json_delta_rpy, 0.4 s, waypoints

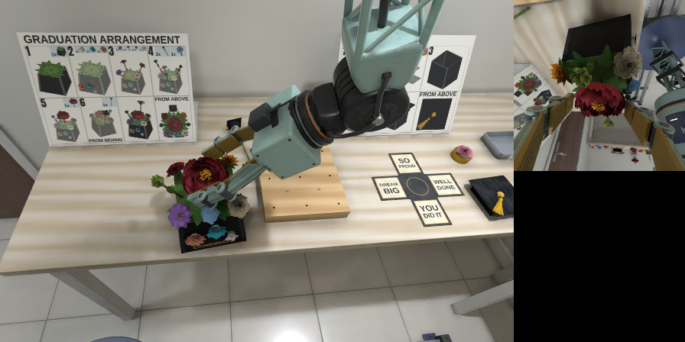R 565 7 193, -40 59 -70, -84 -54 2, 105. Base. Camera 340 -270 671, 50 35 -80, 63 -77 6

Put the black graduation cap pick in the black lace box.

{"arm": {"position": {"x": 21.9, "y": -19.3, "z": 36.2}, "rotation": {"roll": -4.0, "pitch": -0.2, "yaw": -1.7}, "grip": 0.57}}
